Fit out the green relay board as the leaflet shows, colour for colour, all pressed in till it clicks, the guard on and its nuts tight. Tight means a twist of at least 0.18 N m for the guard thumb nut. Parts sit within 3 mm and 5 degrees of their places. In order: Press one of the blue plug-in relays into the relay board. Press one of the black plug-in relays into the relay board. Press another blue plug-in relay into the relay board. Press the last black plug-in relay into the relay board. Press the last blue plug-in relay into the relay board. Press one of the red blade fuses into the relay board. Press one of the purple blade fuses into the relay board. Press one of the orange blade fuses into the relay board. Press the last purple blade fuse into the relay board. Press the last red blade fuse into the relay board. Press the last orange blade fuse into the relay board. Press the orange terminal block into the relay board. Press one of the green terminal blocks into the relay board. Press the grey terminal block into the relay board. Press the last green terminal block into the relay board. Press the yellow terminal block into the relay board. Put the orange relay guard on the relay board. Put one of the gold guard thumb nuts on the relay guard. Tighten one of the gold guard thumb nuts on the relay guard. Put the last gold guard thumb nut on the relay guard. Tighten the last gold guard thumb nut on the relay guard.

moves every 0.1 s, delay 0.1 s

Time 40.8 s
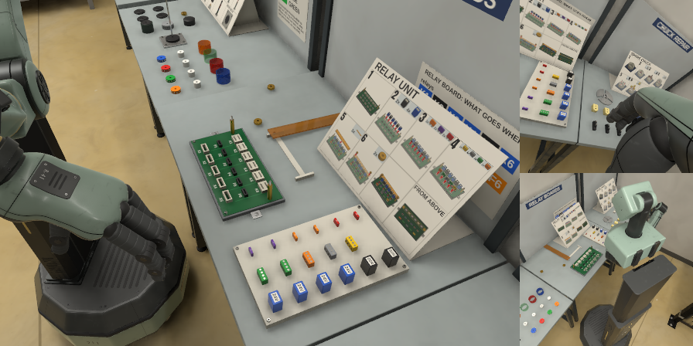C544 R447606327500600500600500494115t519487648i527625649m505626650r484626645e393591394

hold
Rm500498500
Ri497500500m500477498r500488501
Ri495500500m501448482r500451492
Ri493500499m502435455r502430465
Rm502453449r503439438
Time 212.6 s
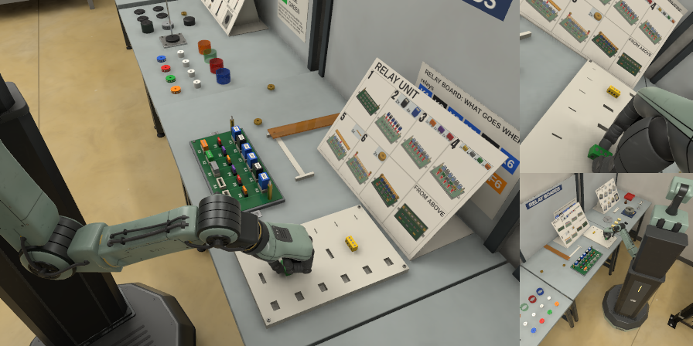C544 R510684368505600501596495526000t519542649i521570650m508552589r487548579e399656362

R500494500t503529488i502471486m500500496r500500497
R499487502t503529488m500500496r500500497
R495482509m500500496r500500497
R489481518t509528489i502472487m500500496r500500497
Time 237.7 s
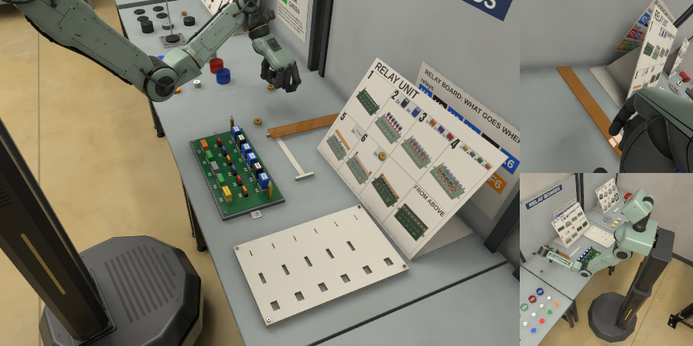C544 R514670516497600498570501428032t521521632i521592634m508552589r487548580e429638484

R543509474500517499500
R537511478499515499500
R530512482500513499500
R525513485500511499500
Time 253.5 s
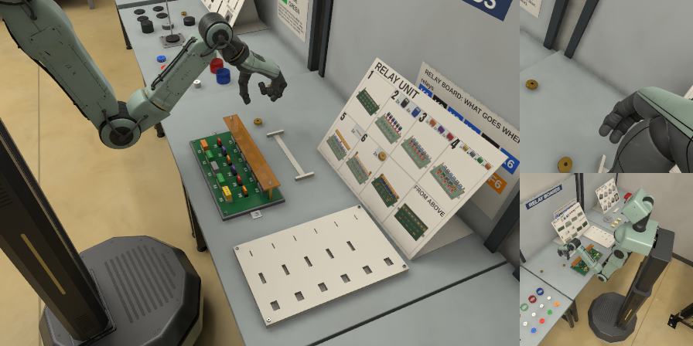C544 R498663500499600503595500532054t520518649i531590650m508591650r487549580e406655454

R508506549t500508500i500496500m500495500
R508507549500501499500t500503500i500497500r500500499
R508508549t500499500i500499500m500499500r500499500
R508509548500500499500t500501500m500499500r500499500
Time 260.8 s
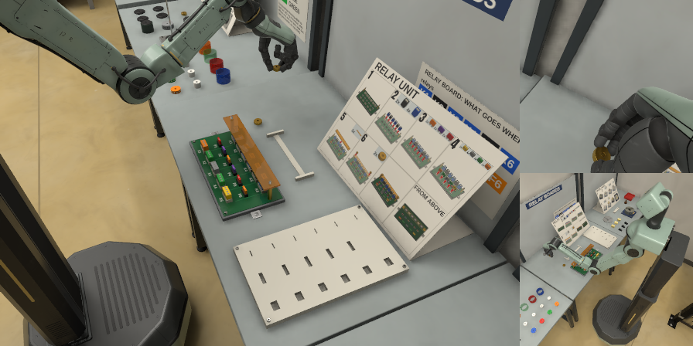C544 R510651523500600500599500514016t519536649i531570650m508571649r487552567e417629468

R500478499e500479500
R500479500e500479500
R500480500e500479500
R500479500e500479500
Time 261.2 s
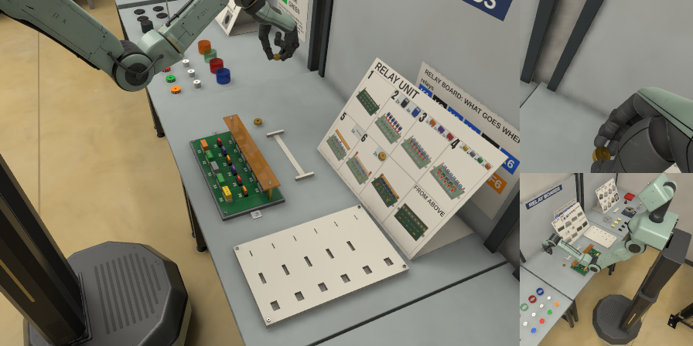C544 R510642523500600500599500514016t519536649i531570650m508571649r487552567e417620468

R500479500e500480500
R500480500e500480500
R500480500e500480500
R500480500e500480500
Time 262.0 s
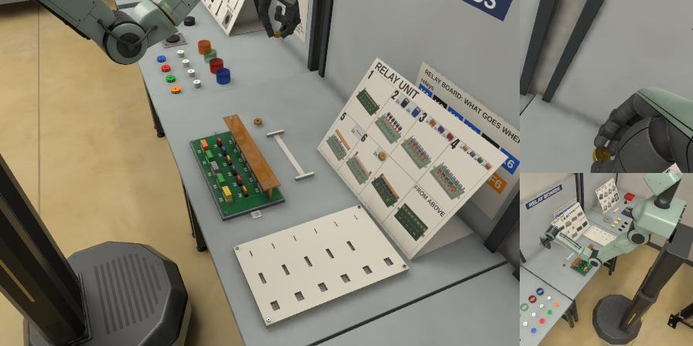C544 R510624523500600500599500514016t519536649i531570650m508571649r487552567e417602468

R500491500e499487499
hold
hold
hold
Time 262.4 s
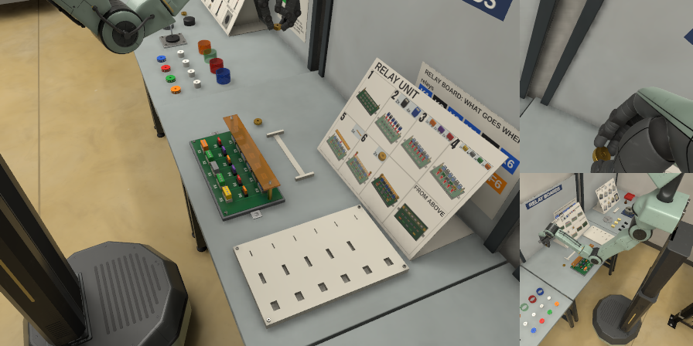C544 R510620523500600500599500514016t519536649i531570650m508571649r487552567e417596468

hold
hold
R498501497500496500500
R496504495500492500500
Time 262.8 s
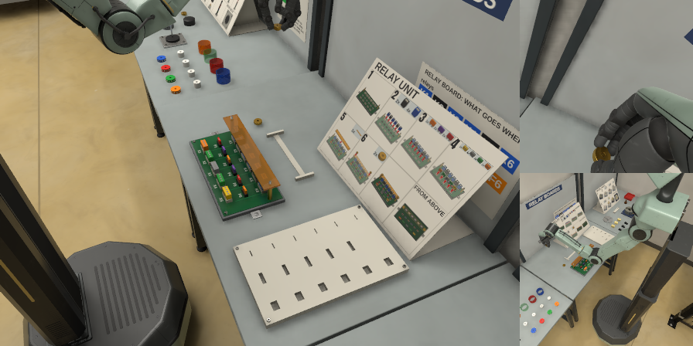C544 R510620523500600500599500514016t519536649i531570650m508571649r487552567e417596468

R494508493500488500500
R492510491500484500500
R491510491501482500500
R491511490500482500500
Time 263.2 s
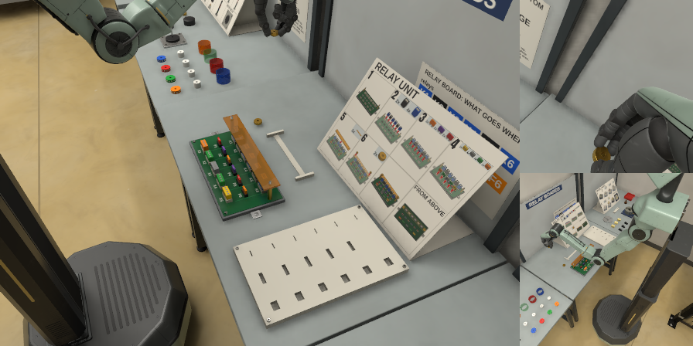C544 R507624520500600499594500535016t519536649i531570650m508571649r487552567e414599463

R491511490500482500500
R491511490500482501500
R492511490501482501500
R491511490501481500500
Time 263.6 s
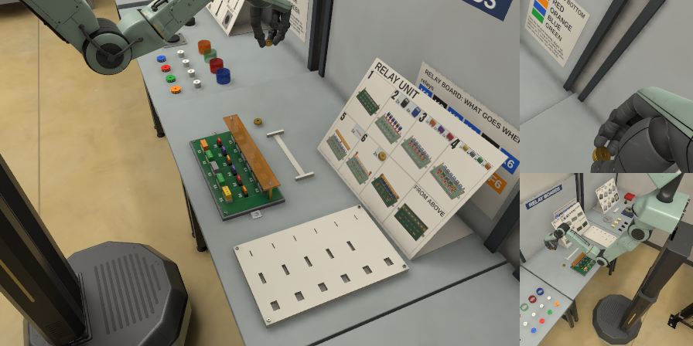C544 R503628516500600499582500557016t519536649i531570650m508571649r487552567e411602457

R491511490500482500500
R491511490500482501500
R491511491500482501500
R492511490500482500500
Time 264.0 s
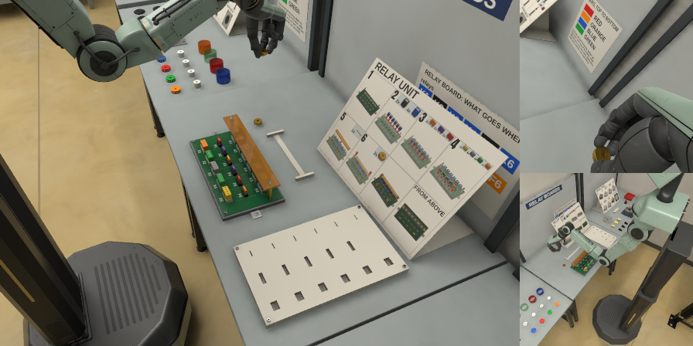C544 R499634511500600500559500580016t519536649i531570650m508571649r487552567e410604452

R492511490500482500500
R491511490500482501500
R491511490500482501500
R491511490500482500500
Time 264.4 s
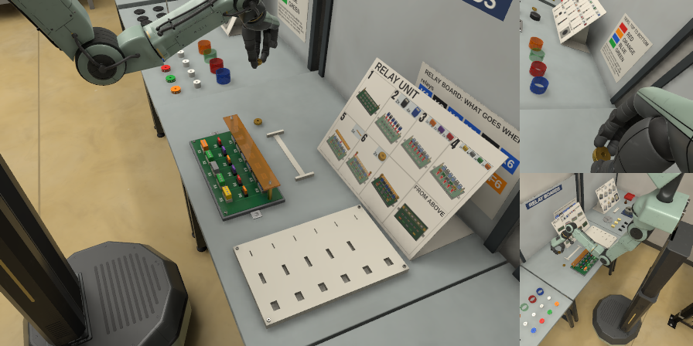C544 R495639507501600500535500594016t519536649i531570650m508571649r487552567e410604449

R491511490500482500500
R491511491500482501500
R492511490500482501500
R492512490500482501500
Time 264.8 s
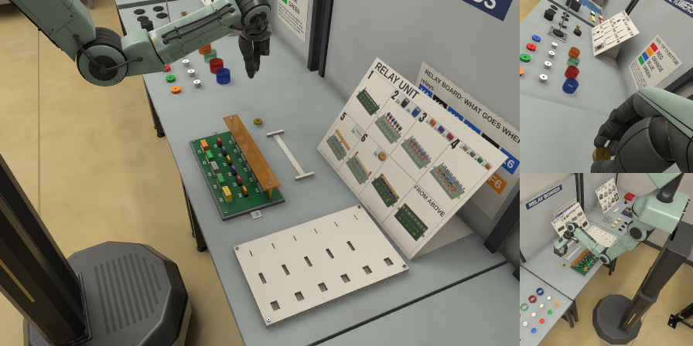C544 R491644503501600500507500600016t519536649i531570650m508571649r487552567e412604448

R491512490499482501500
R491511491499482500500t501517496i498489496m500494497
R491511491500482500500
R491512490500482501500
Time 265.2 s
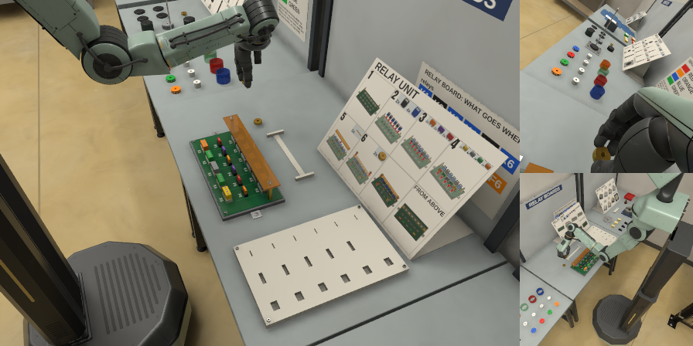C544 R487649499501600500478500598016t519535649i531570650m508571649r487552567e415602447

R491512490500482501500
R491512491500482500500
R492512491499481500500
R491512491499481500500
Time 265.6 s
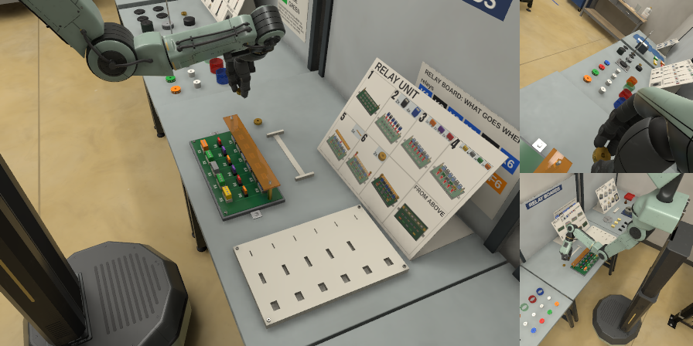C544 R483655494500600501452500588016t518535649i531570650m508571649r487552567e418601447

R491513490500482500500
R491513490500482501500t503518495
R492513491499483501500
R492514492499484500500
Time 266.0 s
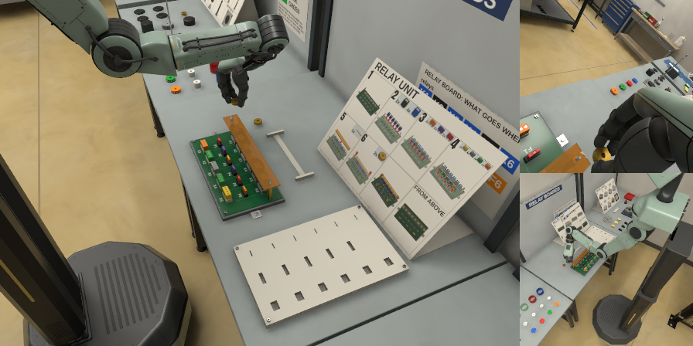C544 R479661490500600501429499570016t518535649i531570650m508571649r487552567e421599449

R494514494500488500500
R496513496500493500500
R498508498499497500500
hold
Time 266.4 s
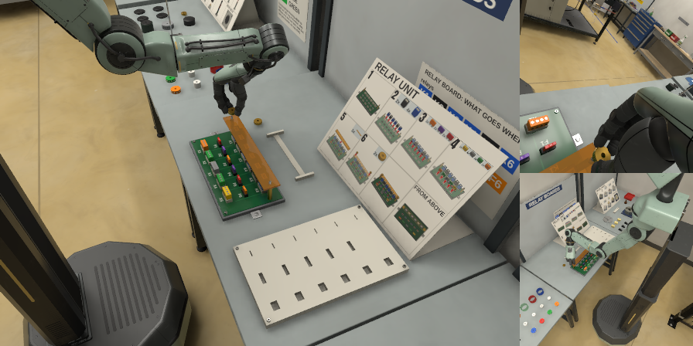C544 R476666488500600501419500559016t518535649i531570650m508571649r487552567e423598450

R501499500500500500500
hold
hold
R498500500
R497501500
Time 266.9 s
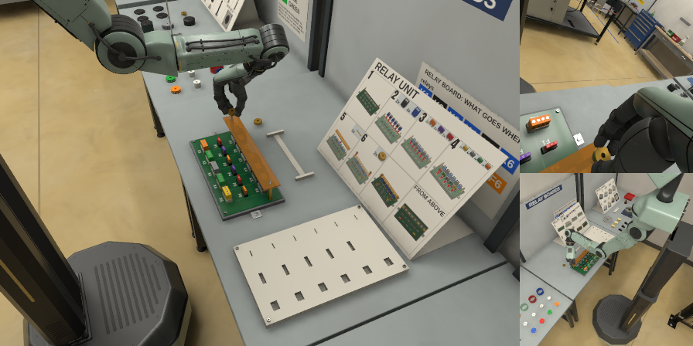C544 R476667488500600500419500558016t518535649i531570650m508571649r487552567e423598450

hold
hold
R500503500
R500506500
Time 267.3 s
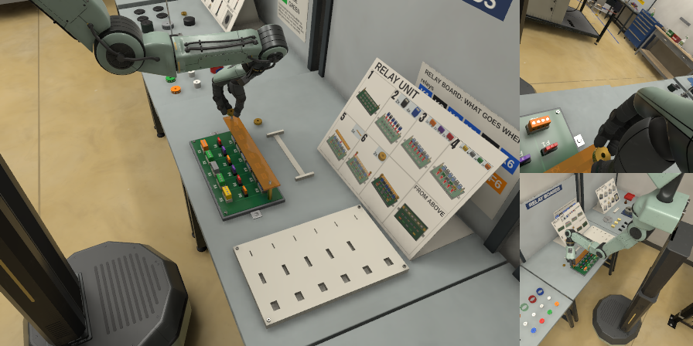C544 R476667488500600500419500558016t518535649i531570650m508571649r487552567e422598450

R500507500
R500506500t504518495m500494498
hold
hold
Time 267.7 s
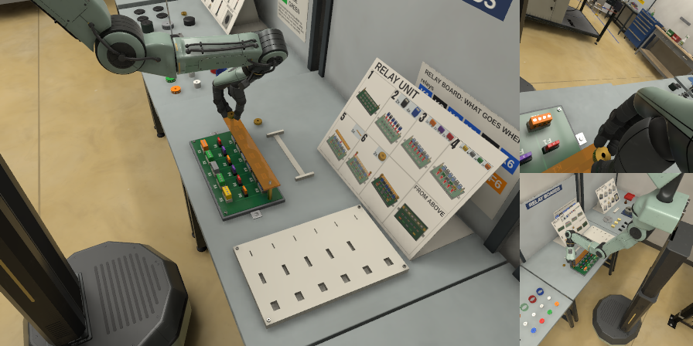C544 R476670488500600500419500558016t518536649i531570650m508572649r487552567e423598450

hold
R500501500500507500500
R500500500500515500500
R500499500500518500500
